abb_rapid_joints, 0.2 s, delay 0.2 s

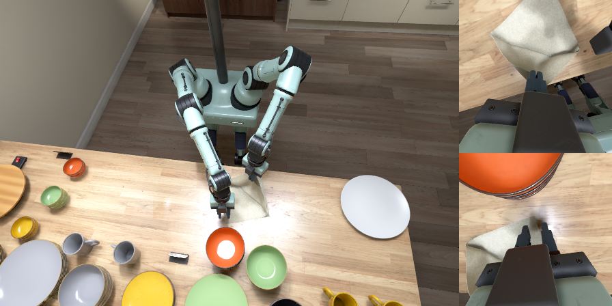R joints -31 69 -8 53 -24 49 31, 554 104 61, 28 3 -96, 14 -99 1, 26. L joints 22 21 25 112 -38 42 -4, 397 206 126, 13 -8 -99, -49 -87 0, 2. Torso joints 329. Camera 842 243 1143, -47 -13 -87, -16 99 -6
T_ROB_R: MoveAbsJ [-31.1,69.2,-8.1,53.4,-24.0,48.7,31.4], vmax, fine, tool0;
T_ROB_R: g_MoveTo 26.0;
T_ROB_L: MoveAbsJ [21.8,21.5,24.8,111.9,-38.0,41.6,-4.2], vmax, fine, tool0;
T_ROB_L: g_MoveTo 1.9;
Set_torso [329.5];

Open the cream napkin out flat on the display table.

T_ROB_R: MoveAbsJ [-31.0,73.7,-7.5,46.9,-23.7,50.8,30.6], vmax, fine, tool0;
T_ROB_L: MoveAbsJ [22.2,21.8,23.7,113.5,-39.1,40.8,-3.9], vmax, fine, tool0;
T_ROB_L: g_MoveTo 4.1;
